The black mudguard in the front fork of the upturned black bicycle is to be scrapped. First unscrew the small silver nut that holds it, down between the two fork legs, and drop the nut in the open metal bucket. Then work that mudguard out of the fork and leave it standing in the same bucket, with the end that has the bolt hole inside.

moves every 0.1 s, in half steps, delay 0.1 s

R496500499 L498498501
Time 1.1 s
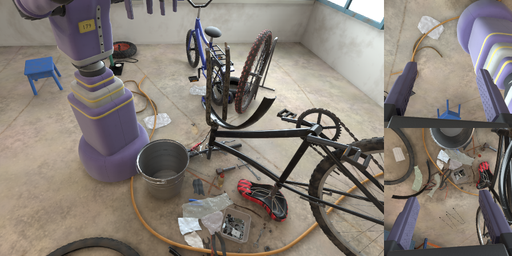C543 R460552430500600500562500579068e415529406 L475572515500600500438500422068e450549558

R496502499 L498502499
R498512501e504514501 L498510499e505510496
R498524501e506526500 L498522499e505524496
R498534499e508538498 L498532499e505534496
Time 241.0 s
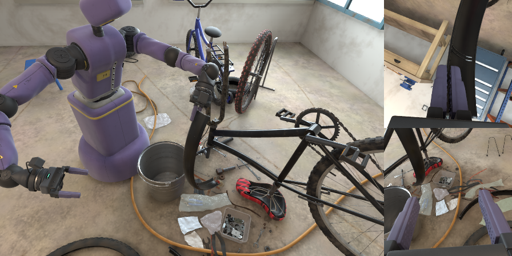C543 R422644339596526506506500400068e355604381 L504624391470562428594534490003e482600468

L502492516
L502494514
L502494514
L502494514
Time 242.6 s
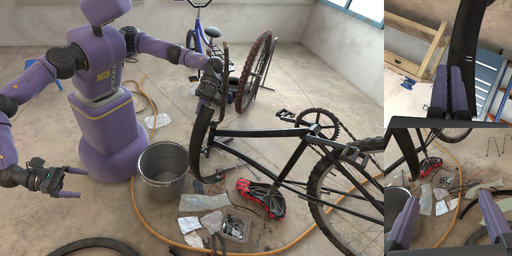C543 R422644339596526506506500400068e355604381 L508622397470563429594533490003e484599472

L498496509
hold
hold
L486500495
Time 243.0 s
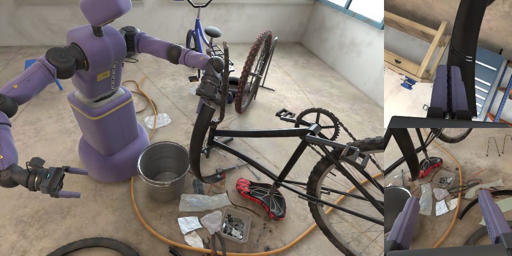C543 R422644339596526506506500400068e355604381 L509621397470563429594533490003e484599472

L480504487500498500500
L477508484
L477510484
L474520480498500501500
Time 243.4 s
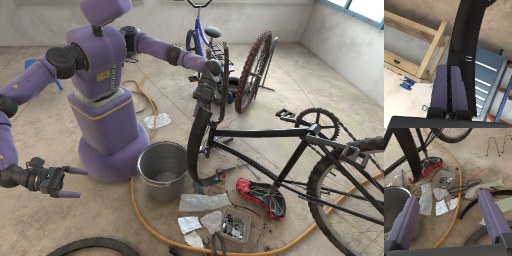C543 R422644339596526506506500400068e355604381 L506623393470563428594533490003e483600471

L471530479499498502500
L469538479
L469540477500496500500
L469540477
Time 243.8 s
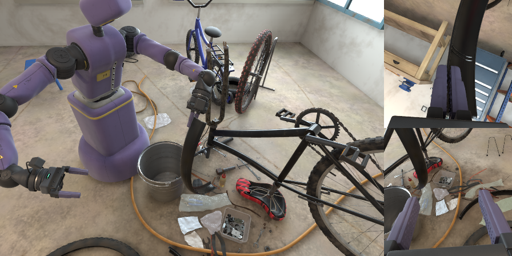C543 R422644339596526506506500400068e355604381 L499632386471562427594534492003e480605467

L469540479501498502500
L475534484500496500500
L476526488
L478522489498496501500
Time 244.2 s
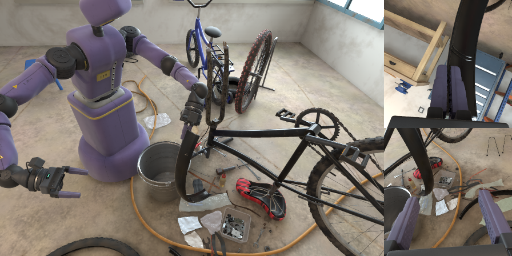C543 R422644339596526506506500400068e355604381 L495640381472562426594535494003e478609464

L480520489498496501500
L483516492498496499500
L484512496
L489508497498496501500
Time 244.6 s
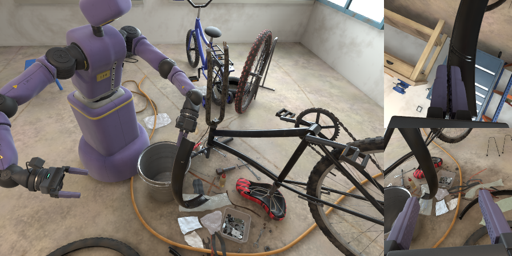C543 R422644339596526506506500400068e355604381 L491645378474561425594535496003e475612463

L491502498498496499500
L489500499
L490498501498502499500
L487496499
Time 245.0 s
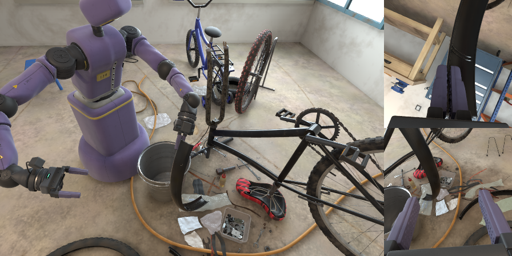C543 R422644339596526506506500400068e355604381 L490646376475560424594534496003e474613462

L488496501498502499500
L488494501
L488496501496502499500
L487496499496502499500
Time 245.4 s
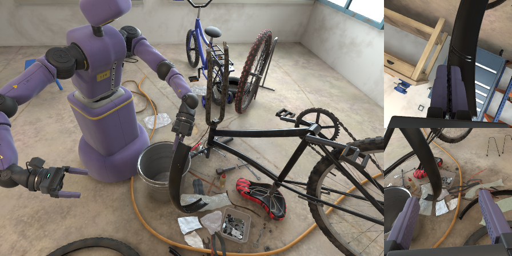C543 R422644339596526506506500400068e355604381 L488646375475560424594533495003e473613461

L487496499496502499500
L487494499496502499500
L488492501496502499500
L490486503
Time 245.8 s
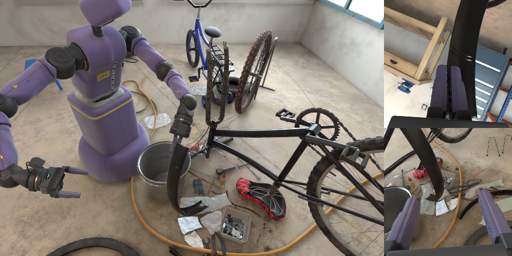C543 R422644339596526506506500400068e355604381 L486646373474558423594532493003e472613460

L492480502498502499500
L492476502
L492476502500502500500
L495484504500502500500
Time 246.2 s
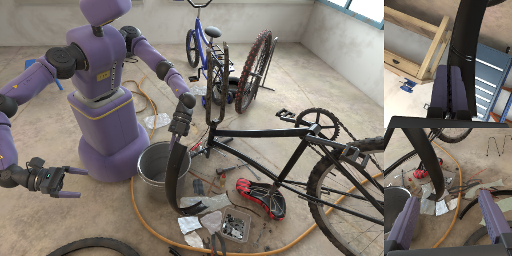C543 R422644339596526506506500400068e355604381 L485643372473558423594532492003e473612460

hold
hold
hold
L503496512500498500500
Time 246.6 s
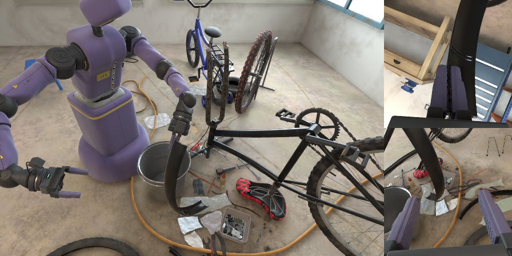C543 R422644339596526506506500400068e355604381 L485642372473558424594532491003e472611459

L509496518501498502500
L512498522501496502500
L514498521502496501500
L514500521502498501500
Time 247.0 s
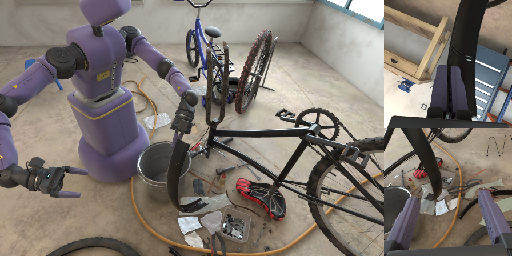C543 R422644339596526506506500400068e355604381 L488643374474559424594534493003e474611461

L512500520501498502500
L506504513501496502500
L500508508500496500500
L497508503
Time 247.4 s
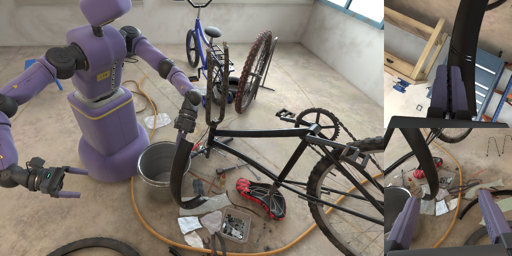C543 R422644339596526506506500400068e355604381 L491644377474560424593535496003e475611462

L492506502498498499500
L490502503498500499500
L490500503
L488498501498502499500
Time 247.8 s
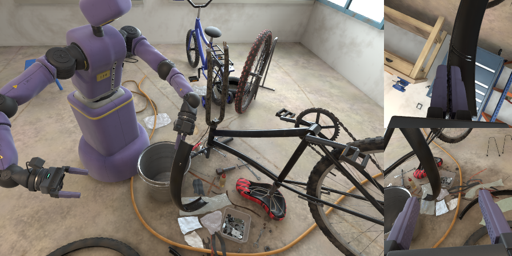C543 R422644339596526506506500400068e355604381 L490646376475559423594535496003e474613462

L490498501
L490496503498502499500
L488496503496502499500
L488496501
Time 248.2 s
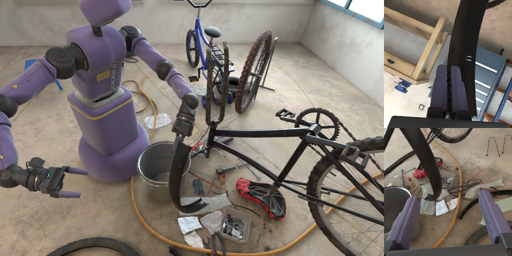C543 R422644339596526506506500400068e355604381 L489646375475559423594533495003e473613461

L490496501496502499500
L490494501
L488494501494502500500
L490490503496502499500
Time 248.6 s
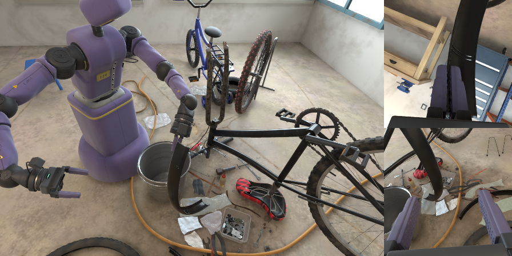C543 R422644339596526506506500400068e355604381 L487646373474558423594532493003e473613460

L492484502
L492476502498502501500
L495472504
L497472503499502498500
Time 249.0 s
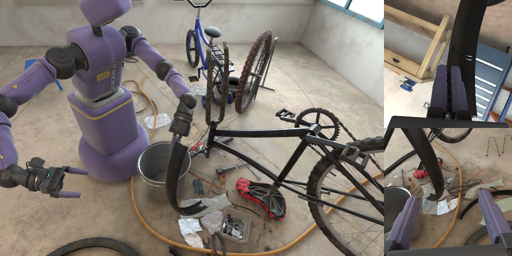C543 R422644339596526506506500400068e355604381 L486643373473557422594533491003e473612460

L497474503
L495482504
L495490505
hold
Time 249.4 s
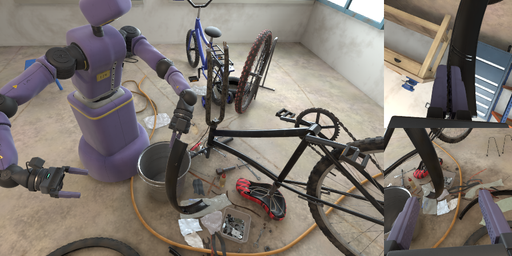C543 R422644339596526506506500400068e355604381 L486640372473558423594532491003e473610460

hold
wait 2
L498494507
hold
L497496505
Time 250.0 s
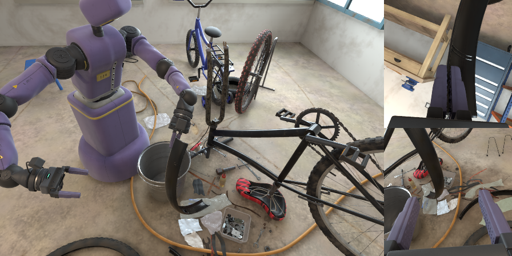C543 R422644339596526506506500400068e355604381 L486640372473558423594532491003e473610460

hold
hold
L495476512500504500500
L494456514501506502500
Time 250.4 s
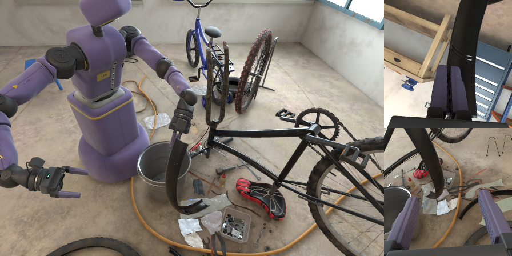C543 R422644339596526506506500400068e355604381 L486639372473558423594532490003e473609459

L494448516500506500500
L492448515500508500500e499484496
L492448515500508500500
L492446515499508502500
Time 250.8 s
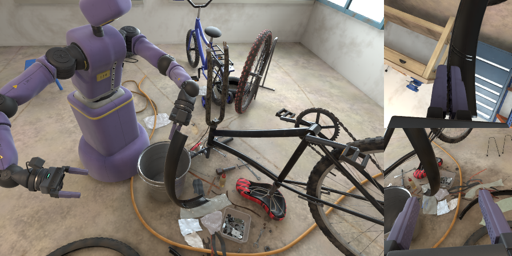C543 R422644339596526506506500400068e355604381 L485629374468559426593533486003e475605460

L489436520501508502500
L485426523500510500500
L484420525500512500500
L483420528501514502500
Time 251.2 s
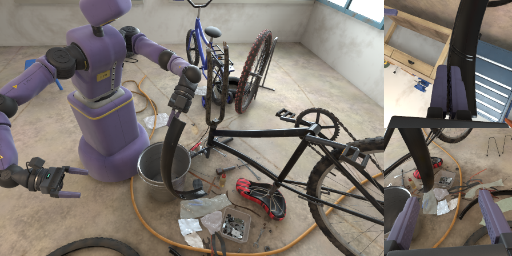C543 R422644339596526506506500400068e355604381 L484617377463560429592534481003e476600460

L479420529501514502500
L475418532500514500500
L470420535500516500500
L465424539501518502500
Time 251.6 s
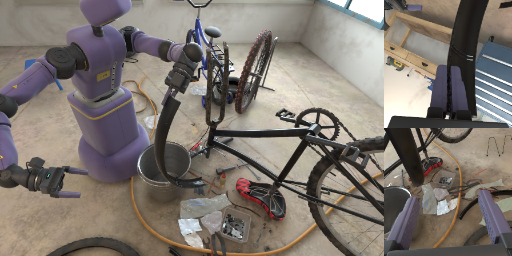C543 R422644339596526506506500400068e355604381 L479597383455561435589535471003e476587461

L457430541502518501500
L450436545502520501500
L443444551502522501500
L438454554502522501500
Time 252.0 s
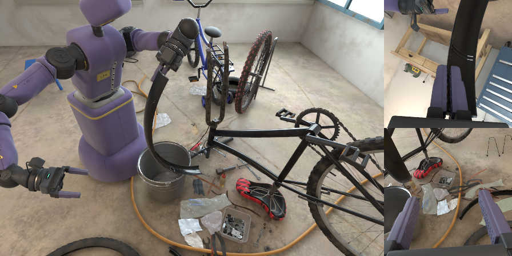C543 R422644339596526506506500400068e355604381 L470583391445562445583537459003e476581463

L433466558502522501500
L428476561502524501500
L425486566502524499500
L421494569502524499500
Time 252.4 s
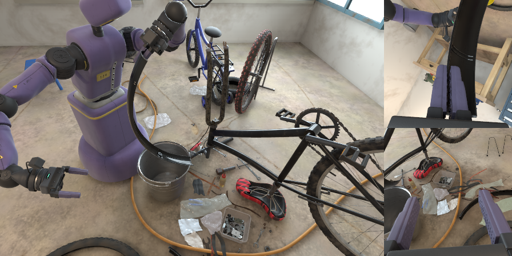C543 R422644339596526506506500400068e355604381 L457576402437563455576539448003e479582466

L422502571500524500500
L428508570499522498500
L447524558501520498500
L468538544500518500500
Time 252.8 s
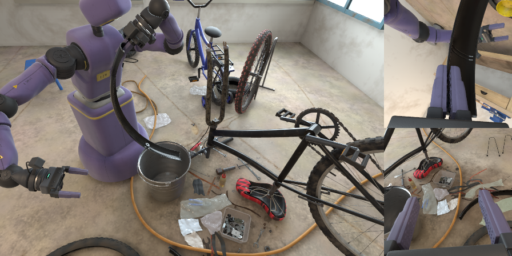C543 R422644339596526506506500400068e355604381 L439578418430564467566539435003e482589470

L486550533501516502500
L495558526501512502500
L504564522501510502500
L512566520499506502500
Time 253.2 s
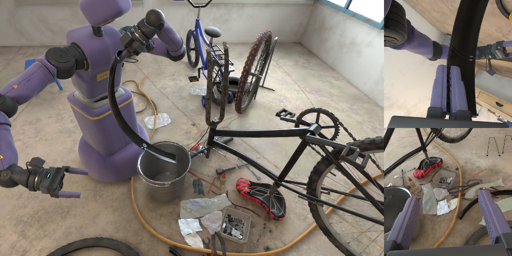C543 R422644339596526506506500400068e355604381 L436590424426563475558539429003e485600474

L515568517499504502500
L515570517501504502500
L516568514501504502500
L518566514
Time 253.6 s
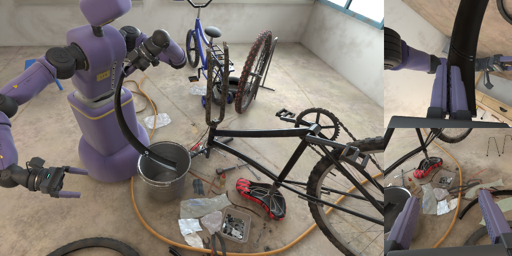C543 R422644339596526506506500400068e355604381 L439603427425562476556540427003e485610480

L523564515498502501500
L525560514
L524558512499500502500
L524556510499500502500
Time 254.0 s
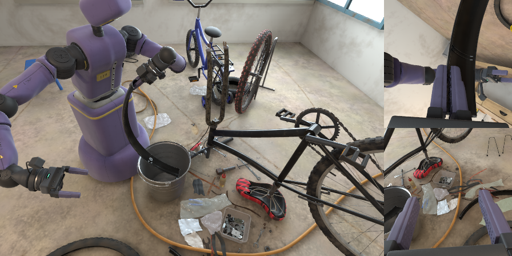C543 R422644339596526506506500400068e355604381 L443618429424561477554539426003e484619488

L520548511499500502500
L513538511
L511532509498500501500
L509532510
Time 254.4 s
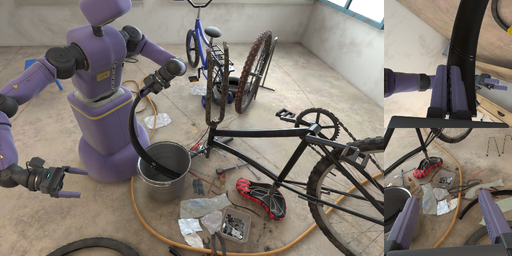C543 R422644339596526506506500400068e355604381 L448630431423559476554539425003e482625495

L509532510
L509528510499500502500
L504516507
L501504504500500500500
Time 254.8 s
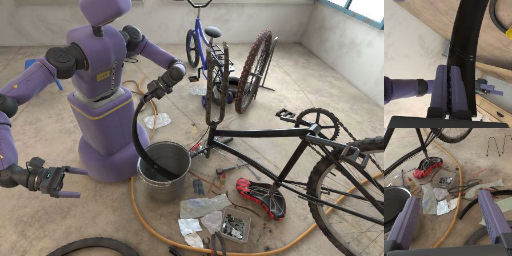C543 R422644339596526506506500400068e355604381 L450637433423558475553538425003e481627498

hold
hold
hold
hold
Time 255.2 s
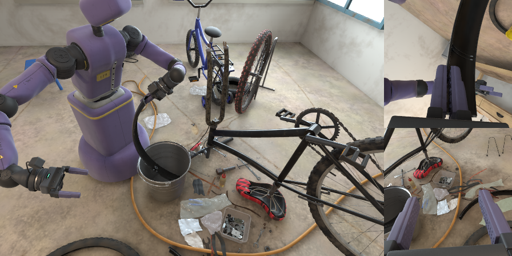C543 R422644339596526506506500400068e355604381 L450638433423558475553539425003e481627498

L500498500
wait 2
L501496502
hold
L499498502
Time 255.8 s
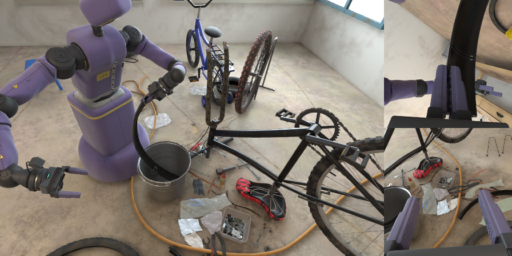C543 R422644339596526506506500400068e355604381 L450638433423558475553539425003e481627497

L498506501
L498514501
L496518501498498499500
L496518501
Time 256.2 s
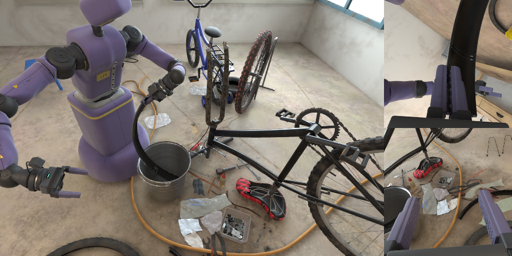C543 R422644339596526506506500400068e355604381 L450640432423558475554538425003e480629498

L496516501
L496516501
L494514502
L494510502499500498500
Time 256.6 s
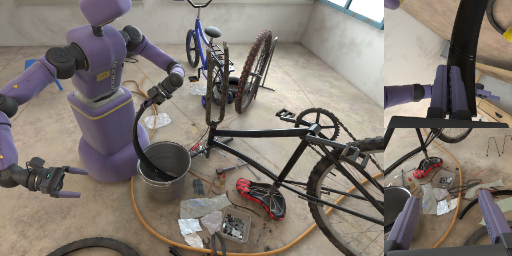C543 R422644339596526506506500400068e355604381 L449644432423559474554537425003e479630499

L497510503
L497508503
L497506503
L499504502
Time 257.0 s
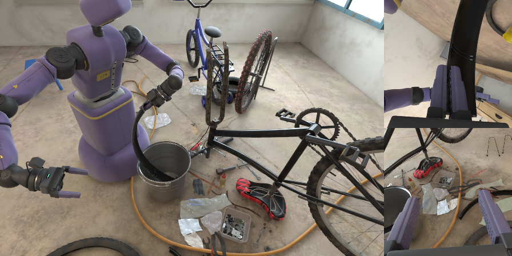C543 R422644339596526506506500400068e355604381 L448647432424559474555537425003e478631499

hold
hold
hold
L499498502499500498519
hold
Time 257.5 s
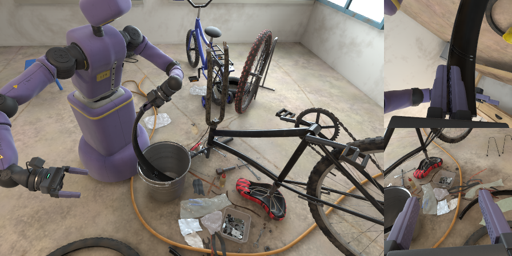C543 R422644339596526506506500400068e355604381 L448647432424559474554537425003e478631499

L501498502
hold
hold
hold
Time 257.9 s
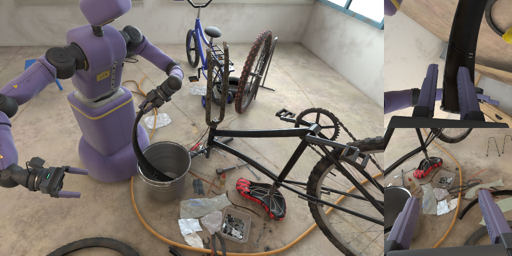C543 R422644339596526506506500400068e355604381 L448647432424560474555537425022e478631499

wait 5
L499500502
hold
hold
hold
L510488508500500500506
L522478513500500500504
L531472514
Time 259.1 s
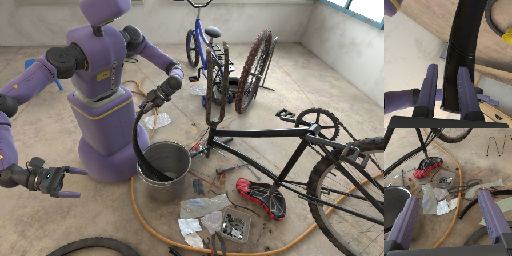C543 R422644339596526506506500400068e355604381 L450646433424560474555537425023e479630500

L533470514
L535466515
L537462515500500500503
L537454513
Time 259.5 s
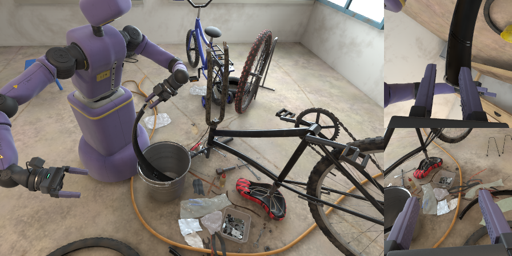C543 R422644339596526506506500400068e355604381 L457639436424560474555537425026e482625501

L536446509500500500504
L531438506
L528430505500500500504
L528426503
